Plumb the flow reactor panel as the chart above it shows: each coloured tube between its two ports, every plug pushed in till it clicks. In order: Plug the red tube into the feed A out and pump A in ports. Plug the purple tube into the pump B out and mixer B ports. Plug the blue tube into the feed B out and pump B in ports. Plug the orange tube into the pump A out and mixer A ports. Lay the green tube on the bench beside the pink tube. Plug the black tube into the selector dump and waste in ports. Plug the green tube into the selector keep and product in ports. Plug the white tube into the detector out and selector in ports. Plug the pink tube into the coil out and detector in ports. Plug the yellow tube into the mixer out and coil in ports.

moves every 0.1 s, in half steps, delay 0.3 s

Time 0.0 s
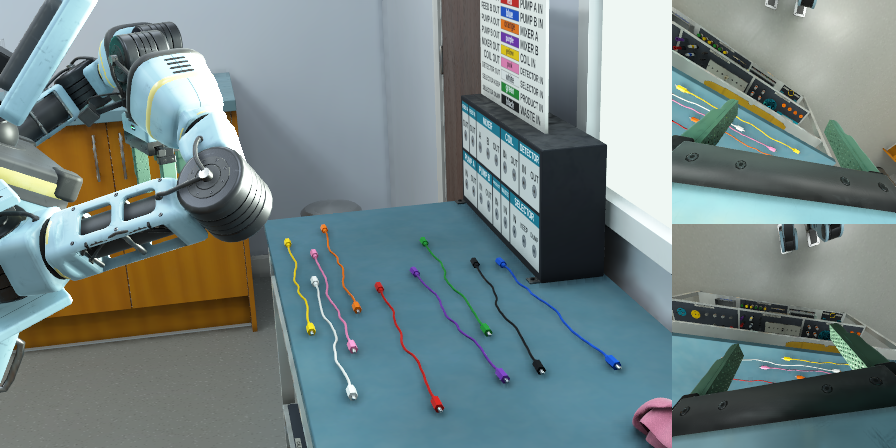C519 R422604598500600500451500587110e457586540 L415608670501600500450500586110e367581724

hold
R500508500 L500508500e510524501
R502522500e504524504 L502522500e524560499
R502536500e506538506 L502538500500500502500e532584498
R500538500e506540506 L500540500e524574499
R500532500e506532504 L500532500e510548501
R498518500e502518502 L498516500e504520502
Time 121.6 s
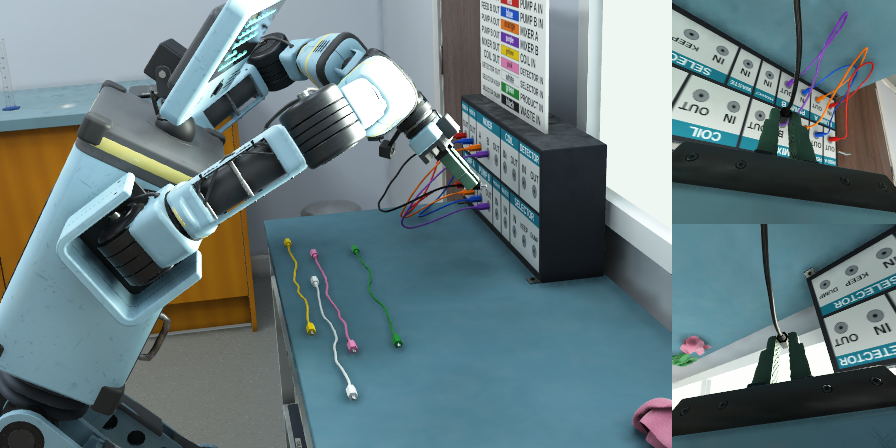C519 R549619646562577483526500597013e488576584 L539619716555577533448500586013e459579756

R526558529500480500500 L516552471500532500500
R530568534500478500500 L518558467500536500500
R532572536500476500500 L520560467498536500500
R532574538500474498500 L529564478498530500500
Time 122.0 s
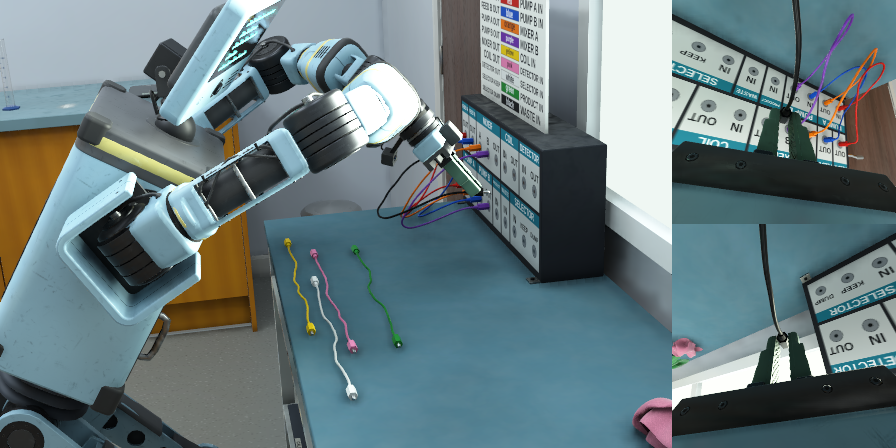C519 R551624648563577487520500598013e489579584 L540624713558577527457500591013e459581758

R530574538500476498500 L539570486500520500500
R528566534500478500500 L550572495500510500500
R525556527502480500500 L554570503e529536476
R517542521502486500500 L544554506
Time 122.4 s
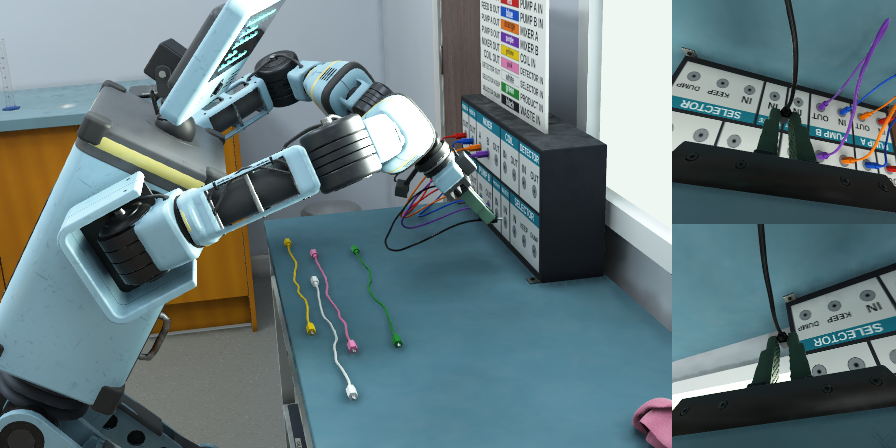C519 R558640656564577498502500600013e494589587 L545637707563577512482500598013e462589760

R509526513500492500500 L526534503
R504510506500496498500 L512514503
hold
hold
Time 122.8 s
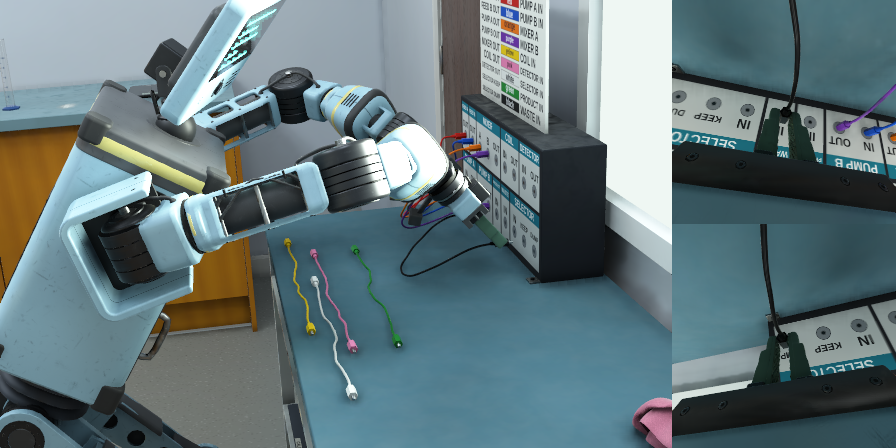C519 R564652662564577508488500599013e497597590 L556652707563577509486500599013e468597756

L498500500
hold
L500500500
hold
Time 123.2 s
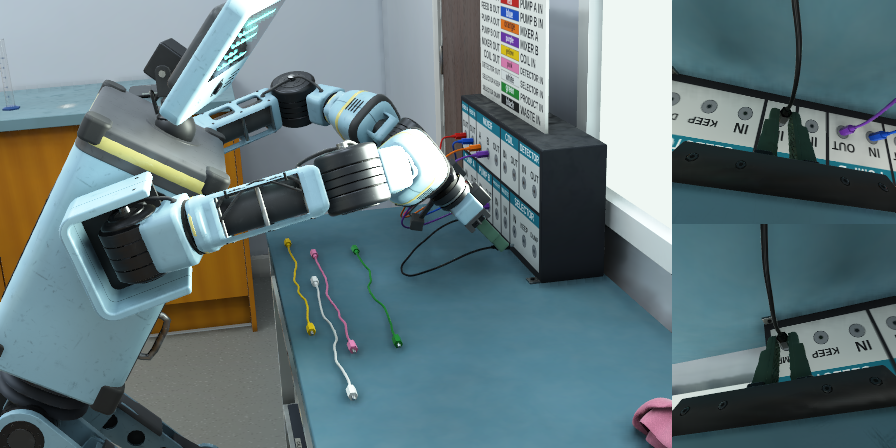C519 R564654663564576509486500599013e497598591 L558653707564577509486500599013e469599755

L500500498
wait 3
R514512501 L516512503500500498500
R530522502 L532520506
R536522502 L538520506500500498500
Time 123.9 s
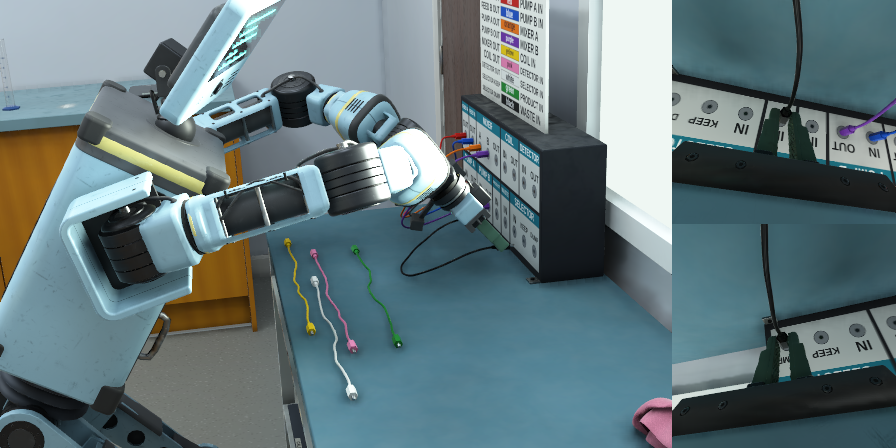C519 R564654663564576509486500599013e497598591 L558653707564577509486500599013e469599755

R534510502 L536510504
R526504503 L528502503500500498500
R520500503 L520500501
R516500503 L516500503
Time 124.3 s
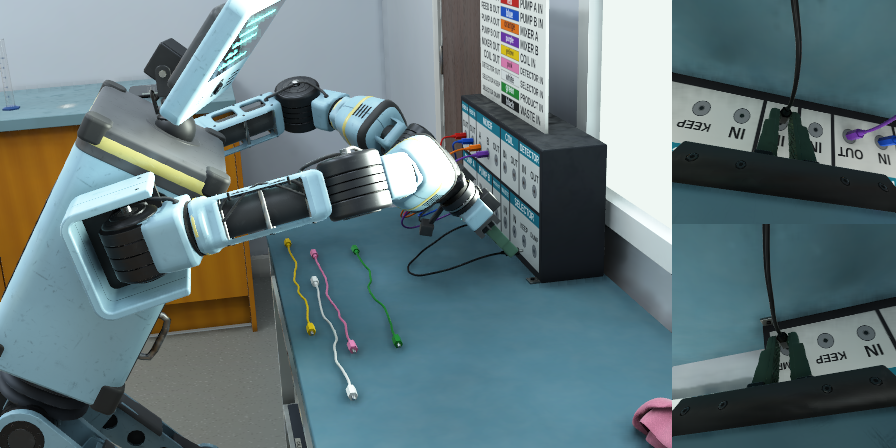C519 R569657663564576509487500599013e498602593 L563657708564576509486500599013e471602753

R516500503 L516500503
R520500501500500500500 L520498503
R522502501 L522498503
R520502501 L520498503
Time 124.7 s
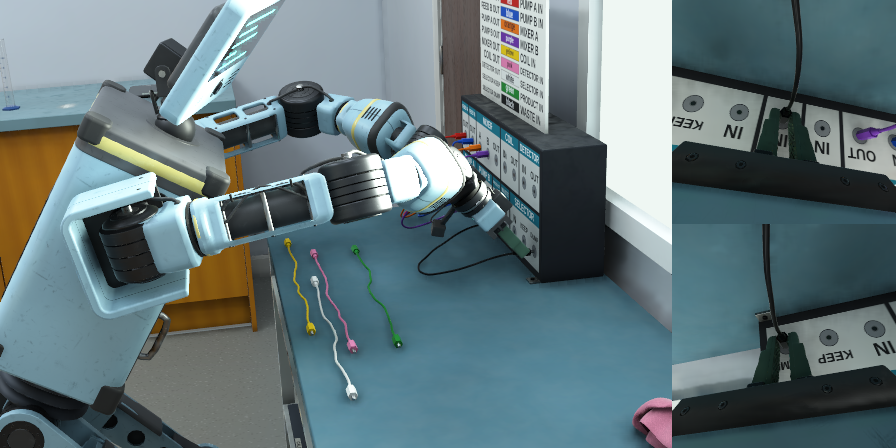C519 R574657664564576509486500599013e498604596 L568657709565576509486500599013e472603750

R514502501500500498500
hold
hold
R504502500 L504498500
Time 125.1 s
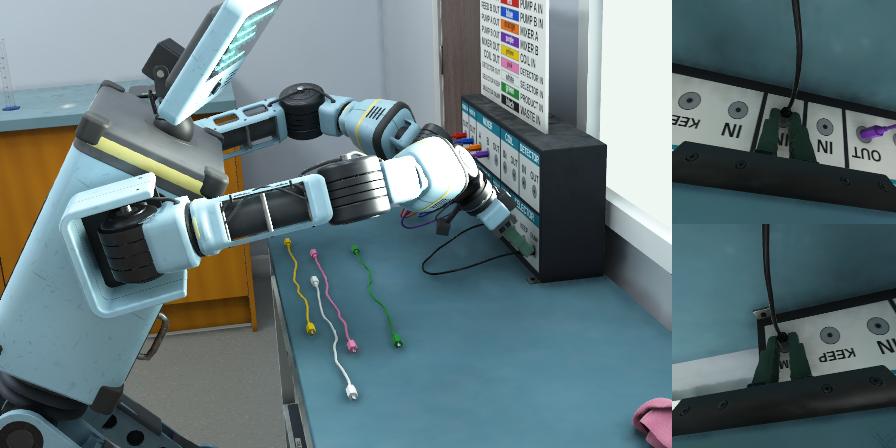C519 R576657664563577509486500599013e498605598 L570657709564576509486500599013e473604748

R498502498 L498498500
R496500498 L496498500
hold
hold
R496500498500500502515 L498498500500500500514
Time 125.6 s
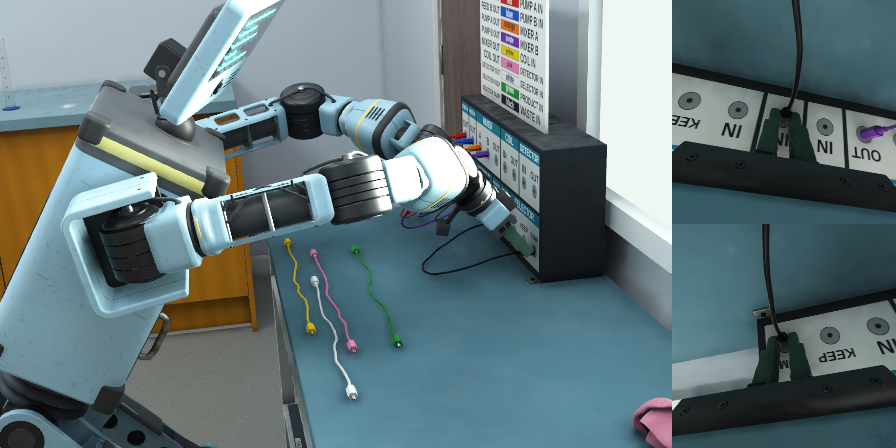C519 R576657664564576509486500599013e498604597 L570657709565576509486500599013e473604749

R496500498500500502511 L496498500500500500511
hold
L500500500
hold
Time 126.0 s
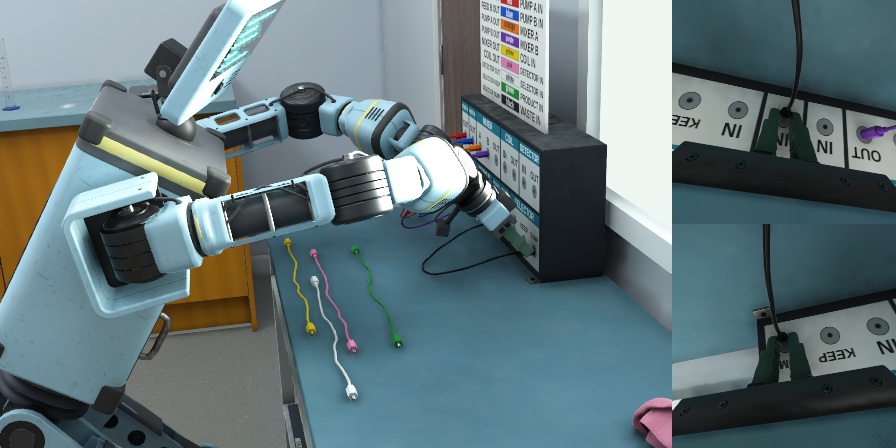C519 R576657664564576509486500599016e498604597 L570657709565575509486500599021e473604749

hold
hold
R492490500 L492490498
R484480497500502500500 L484480497500498500500
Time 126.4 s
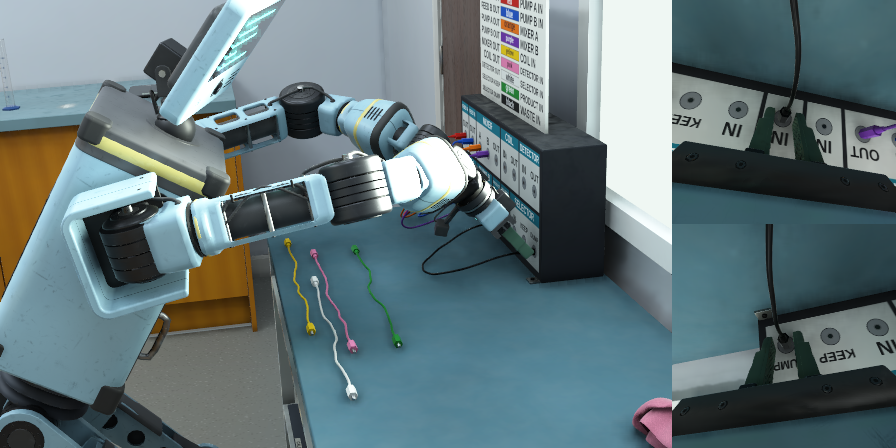C519 R575657664563577509486500599024e498604597 L569657709565575509486500599024e473604749

R473472487500510498500 L472466499500490500500
R461470474500518498500 L464456498500480500500
R456476462500528500500e491460481 L460452500500472500500
R456484454500536500500 L460454500500466500500
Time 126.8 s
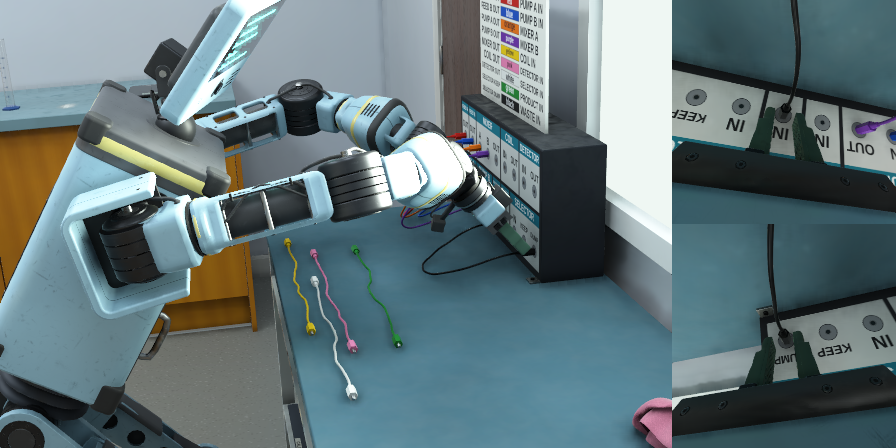C519 R573655663564577508488500599024e498602596 L567654708565575510484500599024e472602750

R455494450500538500500 L458460502500462500500e499462478
R455498450500538502500 L456468500502462502500
R453502449500538502500 L452480499502462502500
R451504449500538500500 L448490501500462500500
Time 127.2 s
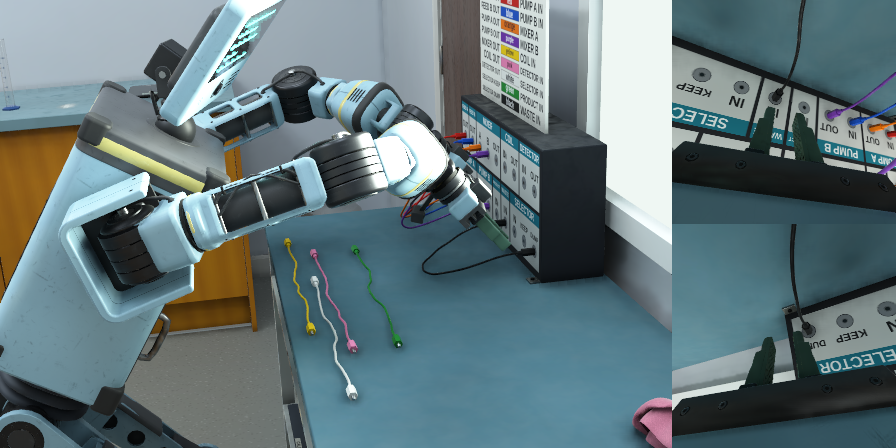C519 R563650655565576494510500599024e496595591 L558644708561575524463501593024e470595750

R453506449500538500500 L444500501500462500500
R451504449500538502500 L440510501500462500500
R451504449500538502500 L438516501500462502500
R451504449498538500500 L438516501500462502500
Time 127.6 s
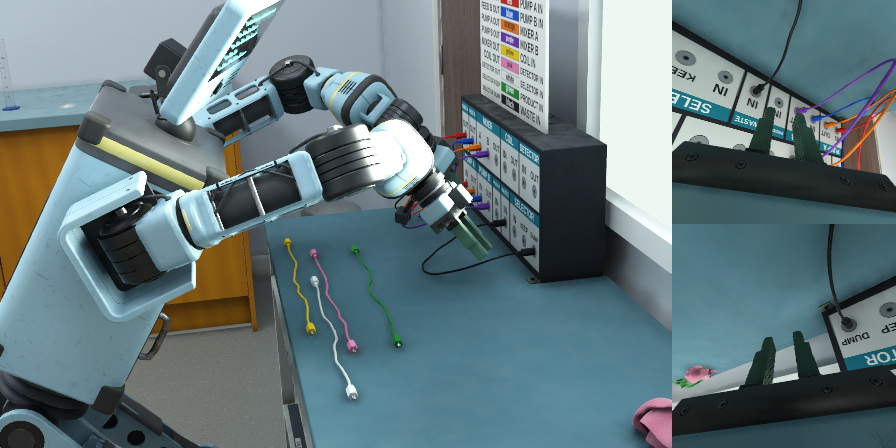C519 R552650643560576476538499593024e495591587 L547640708552575541437501578024e470589745

R451504449498538500500 L438516501500464500500
R448504451500538500500 L436518501500464500500e503496488
R448506451500538502500 L436518499500462502500e499482480
R449504449500540502500 L436516499500460502500e499480478
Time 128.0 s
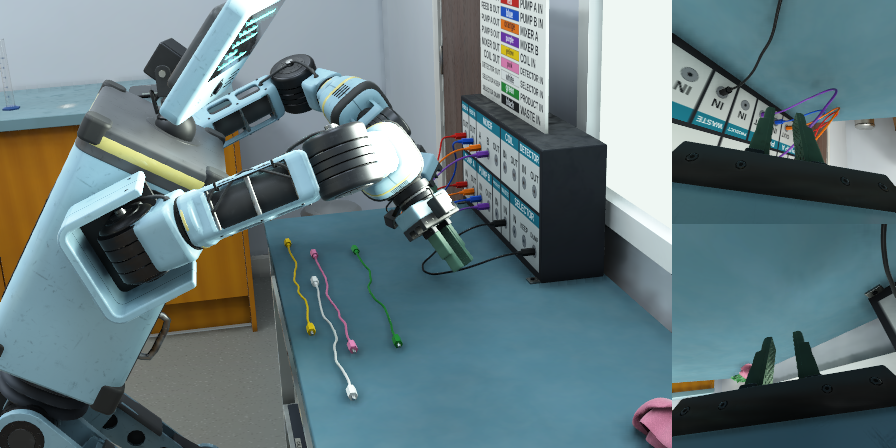C519 R541651632551576460563500578024e494589584 L533643708538576553418501557024e471589743

R448504451500538500500 L438516499500462500500e501488484
R450504453500538500500e491482485 L438518499500462500500e499484484
R448504453500538502500e487472489 L436518499500462502500e499488486
R448502453500538500500e489482481 L436516499500462502500e500496494
